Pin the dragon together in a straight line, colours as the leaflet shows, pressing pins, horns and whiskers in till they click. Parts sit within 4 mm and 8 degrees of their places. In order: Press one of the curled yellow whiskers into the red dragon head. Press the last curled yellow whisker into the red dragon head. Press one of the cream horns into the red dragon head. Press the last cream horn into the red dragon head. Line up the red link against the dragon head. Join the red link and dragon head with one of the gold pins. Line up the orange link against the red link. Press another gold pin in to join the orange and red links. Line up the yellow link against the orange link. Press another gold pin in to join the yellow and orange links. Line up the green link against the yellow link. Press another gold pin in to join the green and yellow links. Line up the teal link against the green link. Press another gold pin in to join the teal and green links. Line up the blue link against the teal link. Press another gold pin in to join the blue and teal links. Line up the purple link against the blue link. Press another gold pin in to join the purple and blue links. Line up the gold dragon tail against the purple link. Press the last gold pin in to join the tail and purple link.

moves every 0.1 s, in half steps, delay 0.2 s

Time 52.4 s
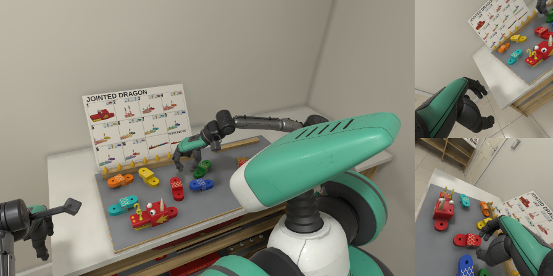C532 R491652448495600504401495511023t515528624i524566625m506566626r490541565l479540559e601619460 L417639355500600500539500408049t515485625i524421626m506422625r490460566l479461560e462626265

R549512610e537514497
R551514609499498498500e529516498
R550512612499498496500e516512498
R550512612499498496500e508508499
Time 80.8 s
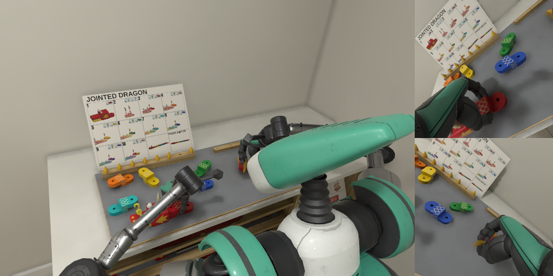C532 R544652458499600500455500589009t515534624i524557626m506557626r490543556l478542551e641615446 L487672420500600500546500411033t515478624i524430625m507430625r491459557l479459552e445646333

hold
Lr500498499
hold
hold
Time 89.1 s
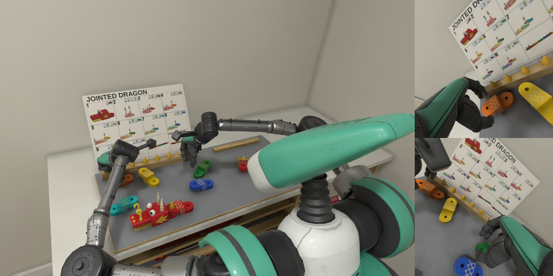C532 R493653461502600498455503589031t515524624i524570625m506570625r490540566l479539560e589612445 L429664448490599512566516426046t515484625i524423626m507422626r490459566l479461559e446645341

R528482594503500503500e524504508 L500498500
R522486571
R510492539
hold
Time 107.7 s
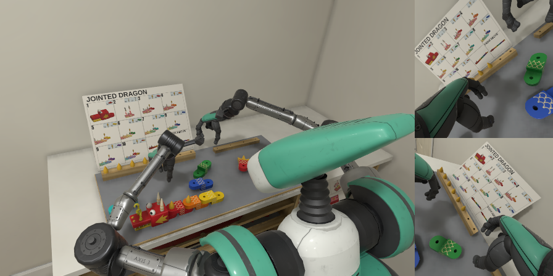C532 R509648490500600500417500556055t515512624i524582625m506582626r490540566l478539559e609618451 L470661449500600499544499410045t515484624i524424625m506423625r490459566l478461559e448641353

L388494537503498501500
L388498537
L394500535
L409502529
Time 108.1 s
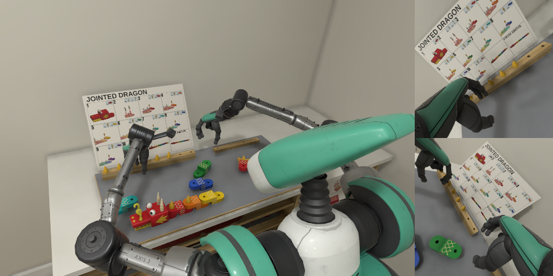C532 R509648490500600500417500556055t515512624i524582625m506582626r490540566l478539559e609618451 L447660457500600499544499410045t515484624i524424625m506423625r490460566l479461560e449640355

L432504523
L462502514
hold
hold
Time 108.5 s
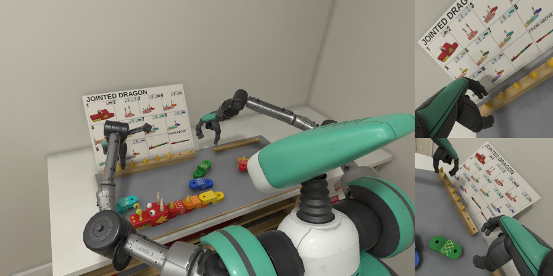C532 R509648490500600500417500556055t515512624i524582625m506582626r490540566l478539559e609618451 L428660463501600500545499411045t515484624i524424625m506423625r490460566l479461560e451638362

hold
hold
hold
hold
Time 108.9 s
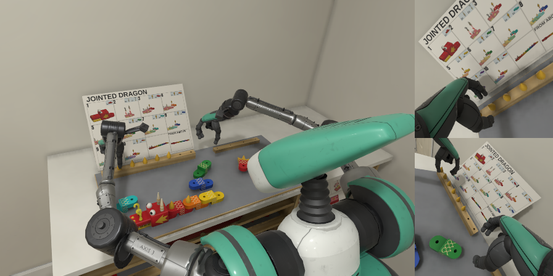C532 R509648490500600500417500556055t515512624i524582625m506582626r490540566l478539559e609618451 L426660464500600500545500411045t515484624i524424625m506423625r490460566l479461560e452638362

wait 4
L501510502t500495500i500505500m500505500
L501522502
L502532499t500495500i500505500m500505500
L500528500t500495500i500505500m500505500
L500518500t500496500i500505500m500505500
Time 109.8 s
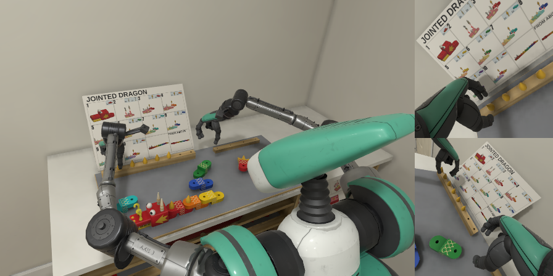C532 R509648490500600500417500556055t515512624i524582625m506582626r490540566l478539559e609618451 L426663464500600500545500411039t515481625i524427625m506427625r490460566l479461560e452639362

Lt500496500i500505500m500505500
Lt500495500i500505500m500505500
Lt500495500i500505500m500505500
Lt500495500i500505500m500505500
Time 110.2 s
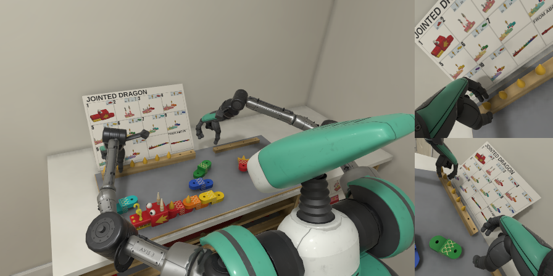C532 R509648490500600500417500556055t515512624i524582625m506582626r490540566l478539559e609618451 L426667464500600500545500411028t515476625i524433625m506432625r490460566l479461560e452641362

Lt500495500i500505500m500505500
Lt500495500i500505500m500505500
Lt500495500i500505500m500505500
Lt500499500i500505500m500506500
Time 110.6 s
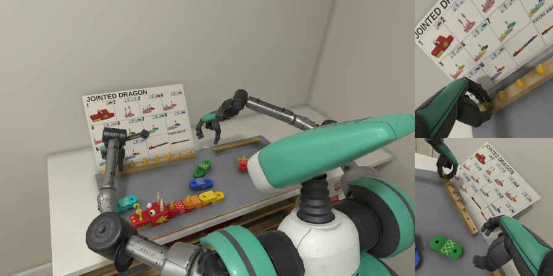C532 R509648490500600500417500556055t515512624i524582625m506582626r490540566l478539559e609618451 L426667464500600500545500411017t515470625i524439625m506438626r490460566l479461560e452641362

L502496499t500495498i500502499m500502498
L502488499t501488496i499504498m500504497r500499498l500500498
L502476499t502481494i498506497m500506496r500500497
L501452497t502482494i498508497m500508497l501500497
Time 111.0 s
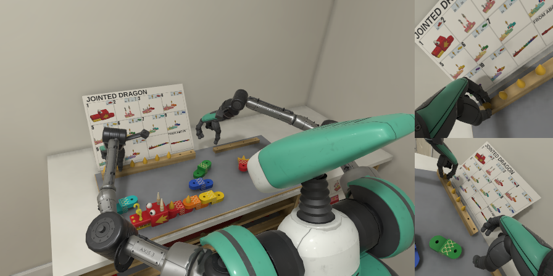C532 R509648490500600500417500556055t515512624i524582625m506582626r490540566l478539559e609618451 L426667464500600500545500411012t515469625i524442626m506442626r490460566l479461560e452640362

L508434497r500500497
L536438489m499509496r500500497l501499498e494474496
L568460477l500500498
L591484469r500500497l500500498
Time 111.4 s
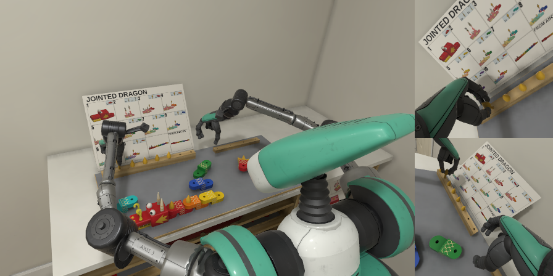C532 R509648490500600500417500556055t515512624i524582625m506582626r490540566l478539559e609618451 L427658464500600500545500411010t515466624i524442625m507441625r490460563l479460557e452637363

L600498465497500499500
L605504466r500499497l500499498
L606506465
L606504465499500498500
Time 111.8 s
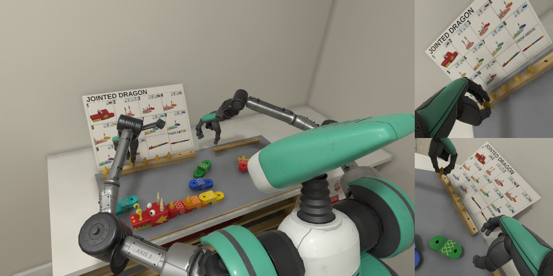C532 R509648490500600500417500556055t515512624i524582625m506582626r490540566l478539559e609618451 L443653458499600501545501411009t515466624i524442625m506441625r490460560l479460554e449637357

L606504463t501484495r500499498l500499498e497504492
L606504463e500502500
L606506465e503502508
L606506465r499499499
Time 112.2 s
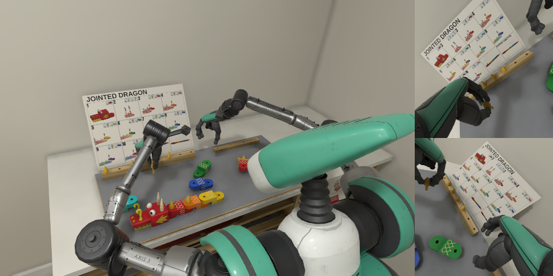C532 R509648490500600500417500556055t515512624i524582625m506582626r490540566l478539559e609618451 L464654451500600501545501411009t515466624i524442625m506441625r490459558l478459553e449639354

L606504465
L608506464
L605506466
L588504472
